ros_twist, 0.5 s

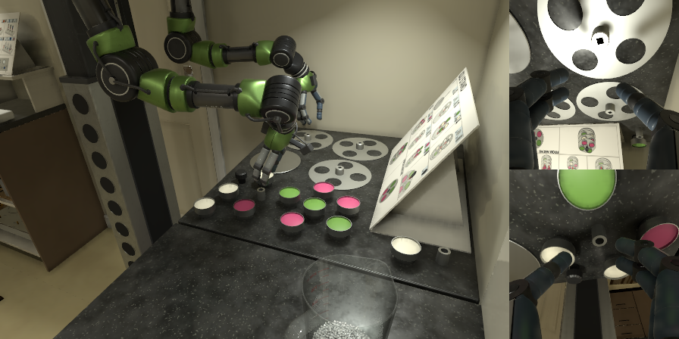R 453 -90 937, -33 -2 -94, -3 -100 3, 47, tips 0 -33 146, 12 31 147, -12 31 147. L 457 285 949, 28 -18 -94, 37 93 -7, 51, tips 0 33 146, 12 -35 147, -12 -35 147. Base. Camera 771 -762 1353, -41 78 -48, 90 43 -7

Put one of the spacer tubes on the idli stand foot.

right_twist: {linear: {x: -0.019, y: -0.016, z: -0.002}, angular: {x: 0.06, y: 0.07, z: -0.20}}
right_gripper: {position: 0.034}
right_thumb: {thumb_x: 0.000, thumb_y: 0.006, thumb_z: 0.000}
right_index: {index_x: 0.000, index_y: -0.003, index_z: 0.001}
right_middle: {middle_x: 0.000, middle_y: -0.003, middle_z: 0.001}
left_twist: {linear: {x: -0.030, y: 0.007, z: -0.013}, angular: {x: 0.07, y: -0.06, z: -0.22}}
left_gripper: {position: 0.037}
left_thumb: {thumb_x: 0.000, thumb_y: 0.001, thumb_z: 0.000}
left_index: {index_x: 0.000, index_y: 0.007, index_z: 0.000}
left_middle: {middle_x: 0.000, middle_y: 0.007, middle_z: 0.000}
cmd_vel: {linear: {x: 0.000, y: 0.000}, angular: {z: 0.000}}
